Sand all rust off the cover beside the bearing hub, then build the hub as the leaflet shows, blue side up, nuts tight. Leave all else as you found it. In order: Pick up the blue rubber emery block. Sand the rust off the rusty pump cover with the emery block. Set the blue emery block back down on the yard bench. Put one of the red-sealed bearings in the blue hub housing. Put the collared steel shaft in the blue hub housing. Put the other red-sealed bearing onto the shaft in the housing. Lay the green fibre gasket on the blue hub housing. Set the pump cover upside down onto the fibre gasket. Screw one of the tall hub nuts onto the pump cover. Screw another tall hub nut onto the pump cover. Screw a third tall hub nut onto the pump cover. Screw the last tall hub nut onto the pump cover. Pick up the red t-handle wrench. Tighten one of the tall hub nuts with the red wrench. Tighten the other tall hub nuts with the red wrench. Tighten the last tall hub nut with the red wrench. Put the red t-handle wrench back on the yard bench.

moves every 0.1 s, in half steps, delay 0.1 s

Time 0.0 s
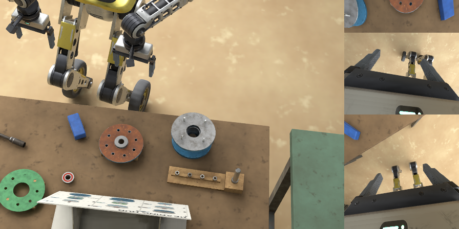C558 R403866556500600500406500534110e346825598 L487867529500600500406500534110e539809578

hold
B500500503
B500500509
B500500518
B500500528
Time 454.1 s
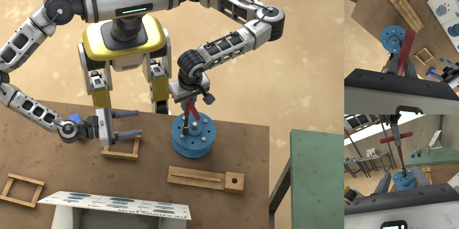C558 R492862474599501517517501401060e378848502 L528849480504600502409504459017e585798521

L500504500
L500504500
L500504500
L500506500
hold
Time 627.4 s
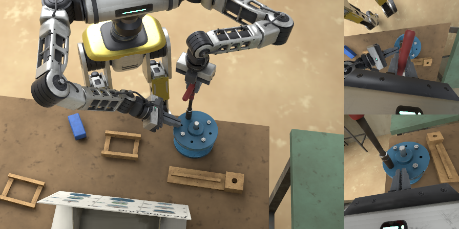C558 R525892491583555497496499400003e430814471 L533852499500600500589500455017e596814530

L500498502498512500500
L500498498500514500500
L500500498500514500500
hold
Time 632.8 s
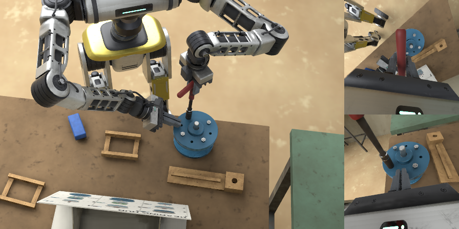C558 R525892491583555497496499400003e430814471 L533851499500600499555499416022e594823529

L501500496502486500500e507482504
L500500498500486500500
L500500498500486500500e503482503
L500500498500486500500
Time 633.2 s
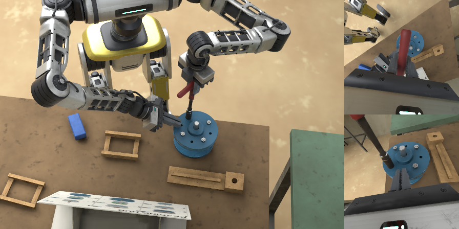C558 R525892492583555496496499400003e430815471 L533851499500600500564500423019e594820529

L500498498500484500500e507482506
L500498498500484500500
L500498498
hold
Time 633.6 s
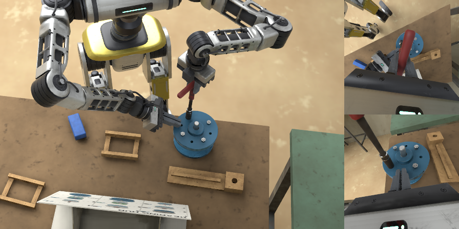C558 R525892491583555497496499400003e430814471 L533851499500600500573500432017e595817530

L500498498500498500500
L500498498500496500500
hold
L500500500498498500500
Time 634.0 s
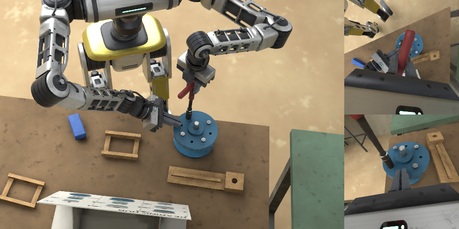C558 R525892491583555497496499400003e430814471 L533851499500600500575500434017e595817529

hold
hold
hold
L500494498
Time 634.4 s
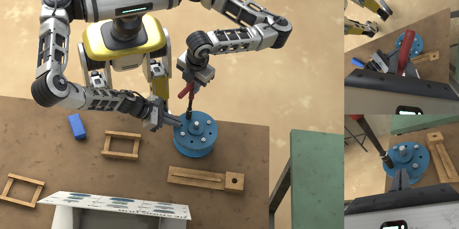C558 R525892491583555497496499400003e430814471 L533851499500600500575500434017e595817529

L500490498e505484503
L500490498
L500490498e505480503
L500488498e505476505
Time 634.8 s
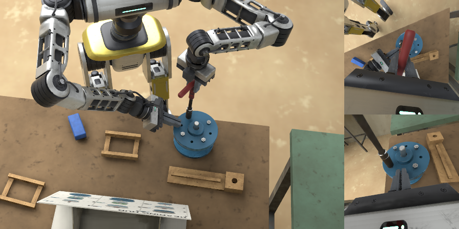C558 R525892491583555497496499400003e430814471 L533850499500600500575500434017e595815530

L500488500
hold
hold
hold
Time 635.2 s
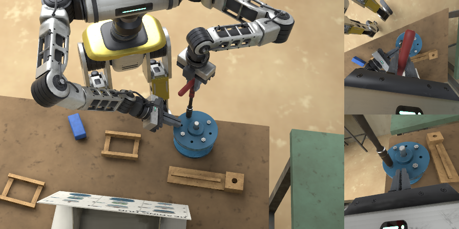C558 R525892491583555497496499400003e430814471 L533848499500600499575500434017e595811530

L503498497502492500500
L505498497502484500500
L506498499500476500500
L507496498500470500500e506490508
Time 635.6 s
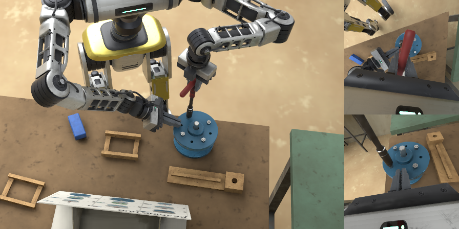C558 R525892491583555497496499400003e430814471 L533848499500600500582500443017e596811530

L509496498500468500500
L509496498500466500500
L509496496500464500500
L509494496500464500500
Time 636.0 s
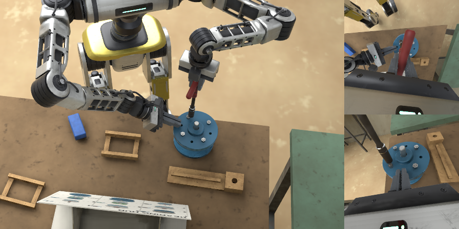C558 R525892491583555497496499400003e430814471 L535847498500600500594500465017e597810532

L510496494502464500500
L510496494502464500500
L511498497500464500500
L511498497500464500500
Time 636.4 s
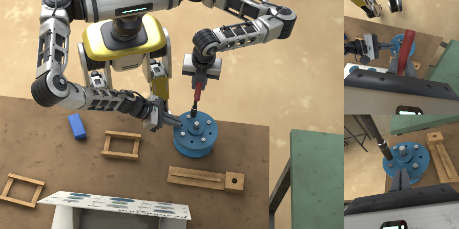C558 R525892491583555497496499400003e430814471 L537847497499600501599501488017e597810533

L511498497500464500500
L511498497500466500500
L511500497500466500500
L509500496500464500500e506490510
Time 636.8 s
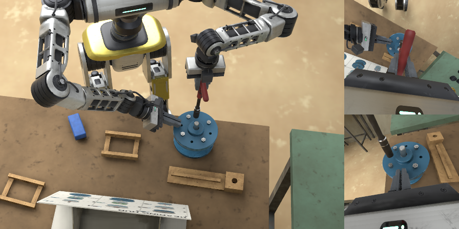C558 R525892491583555497496499400003e430814471 L539847497499600500599501514017e598809534

L509500496500464500500
L509498496500464500500
L511498498500464500500
L511498498500464500500
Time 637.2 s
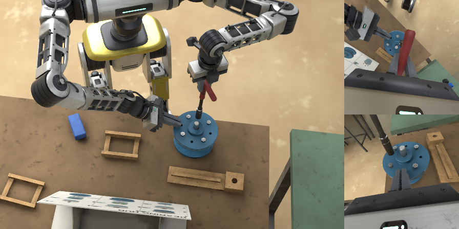C558 R525892491583555497496499400003e430814471 L541847496499600500592501540017e599808536

L511500497500464500500
L509500496500464500500
L510500492502464500500
L512500495502466500500
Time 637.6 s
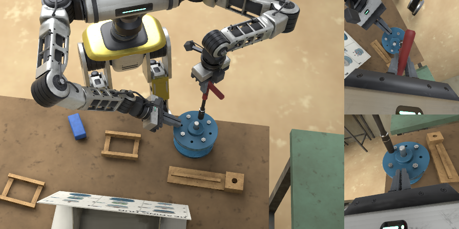C558 R525892491583555497496499400003e430814471 L543847496499600500577501563017e600808538

L507500498500466498500
L507500496500464498500
L509500496500464500500
L509500496500464500500
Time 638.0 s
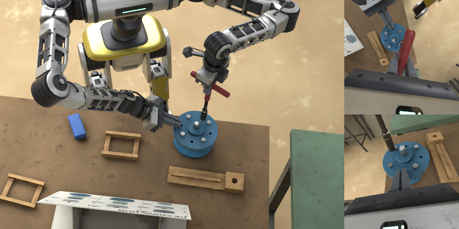C558 R525892491583555497496499400003e430814471 L545847495500600500558500581017e600808538

L509502496500464500500
L509502496500464500500
L509504498500464500500
L509504498500466500500e504496507
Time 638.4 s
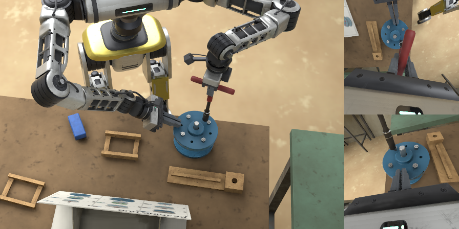C558 R525892491583555497496499400003e430814471 L547847494499600500534500594017e601808539

L509504498500466500500
L509504498500466500500
L507506498500468500500
L505504495500472500500
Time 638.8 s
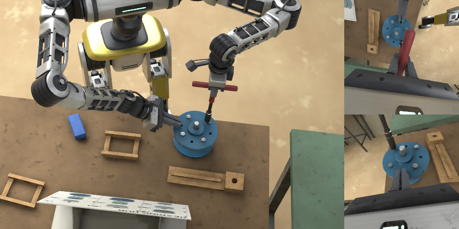C558 R525892491583555496496499400003e430814471 L549848494500600500509500600017e602808541

L505502497500480500500
L504500499500486500500
hold
hold
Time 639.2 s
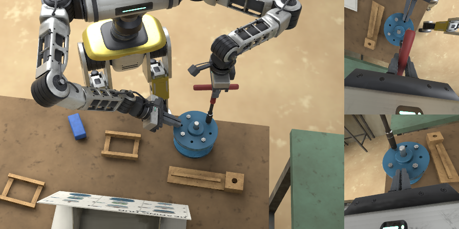C558 R525892491583555496496499400003e430814471 L550849493500600500495500600017e602808541

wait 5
L503500497
hold
hold
L502500499
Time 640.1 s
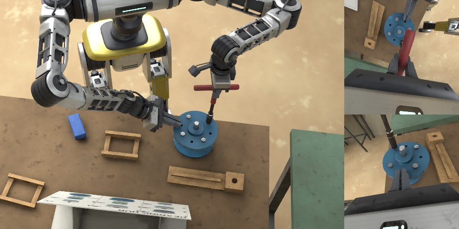C558 R525892491583555497496499400003e430814471 L550849493500600500496500600017e602808541

hold
hold
hold
L501500496502496500500
L501502496502494500500
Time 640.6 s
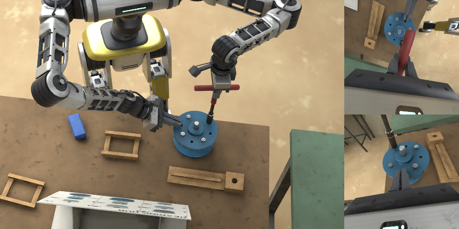C558 R525892491583555496496499400003e430814471 L550849493500600500495500600017e602808542

L500504500500492500500
L500504502498490500500
L500504500500490500500
L500504500500490500500
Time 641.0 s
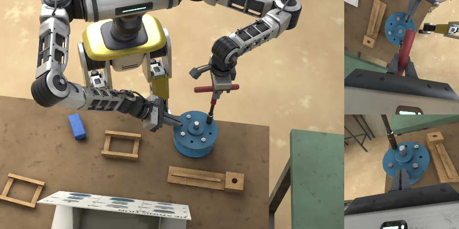C558 R525892491583555496496499400003e430814471 L550850493500600500489500599017e602809542

L500504500500496500500
L500504500500506500500
L501504496502512500500
L500502500500514500500
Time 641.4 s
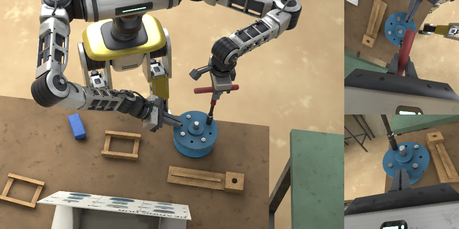C558 R525892491583555496496499400003e430814471 L550851493499600500490500599017e602809541

L500502500500514500500
L500504498500514500500
L500504498500514500500
L500504500500512500500
